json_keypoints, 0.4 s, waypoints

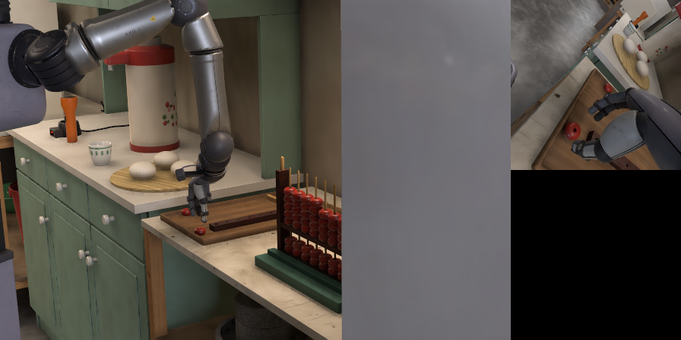R 317 -306 54, 0 0 -100, 51 86 0, 40, tips 13 13 105, 20 66 105, 6 65 105, -8 34 56. Base. Camera -1053 -1510 628, 77 59 -25, 60 -80 -3
{"arm": {"points": [317.3, -306.0, 174.4, 301.9, -332.2, 54.5, 332.4, -280.4, 54.3], "thumb": [13.1, 12.9, 104.7], "index": [20.3, 65.9, 105.4], "middle": [5.7, 65.5, 105.4], "ring": [-8.4, 33.7, 55.6]}, "base": [0.0, 0.0, 0.000]}

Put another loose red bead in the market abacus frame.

{"arm": {"points": [318.5, -305.5, 140.4, 303.1, -331.9, 20.4, 333.8, -279.7, 20.3], "thumb": [13.3, 12.1, 104.7], "ring": [-8.3, 33.8, 55.0]}}
